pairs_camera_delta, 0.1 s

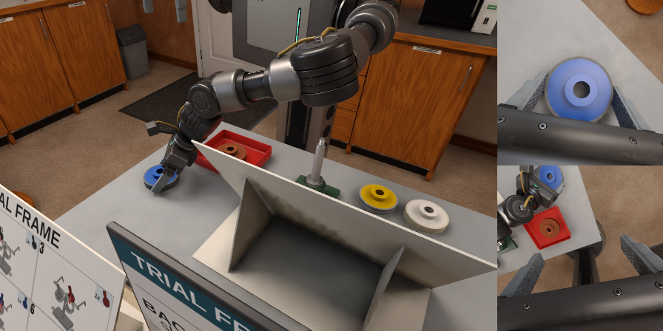R -190 -349 717, -1 78 63, -76 -42 50, 110. L -226 25 818, -58 64 50, -2 -63 78, 89. Camera 553, 1 -78 -63

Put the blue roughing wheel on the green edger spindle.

R: position x=+0 y=+0 z=+0 | L: position x=+0 y=-4 z=-3 grip=-10
